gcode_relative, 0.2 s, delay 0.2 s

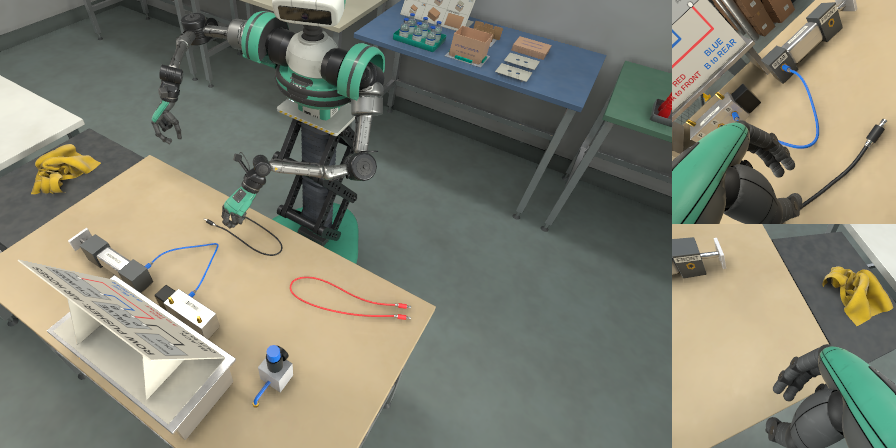R 428 -325 205, -2 43 -90, 63 -70 -34, 25, tips 15 27 124, 24 67 125, 6 67 125, -10 40 66, -22 40 59. L 537 50 100, 0 -6 -100, -98 21 -1, 25, tips 15 -27 124, 23 -67 125, 6 -67 125, -9 -40 66, -21 -39 60. Base. Camera 1206 820 1184, -58 -33 -74, -54 84 4

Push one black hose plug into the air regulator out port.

T1 G91 G1 X0.0 Y0.0 Z0.0 A0.0 B0.0 C0.0 S24.9
T2 G91 G1 X-4.7 Y-25.0 Z-6.7 A-6.3 B-1.7 C8.0 S25.0
